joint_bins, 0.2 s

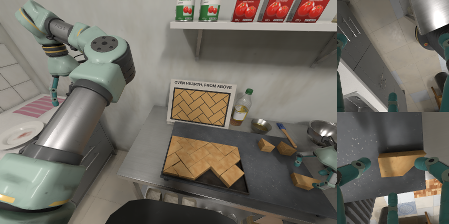R joints 87 79 -93 94 -122 101 -58, 416 -531 131, 0 1 -100, -75 -67 0, 77, tips 0 -46 147, 40 23 147, -40 23 147. L joints 112 -10 84 80 -63 -129 62, 485 433 379, 0 0 -100, 0 -100 0, 142, tips 0 82 147, 71 -41 147, -71 -41 147. Torso joints 483. Base. Camera 111 10 631, 77 11 -63, 14 -99 0

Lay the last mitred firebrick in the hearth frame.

123 127 127 123 131 120 121 138 128 128 128 128 128 128 128 128 128 128 128 128 128 128 128 128 255 128 128 128 128 128 128 128 128 128 128 128 128 128
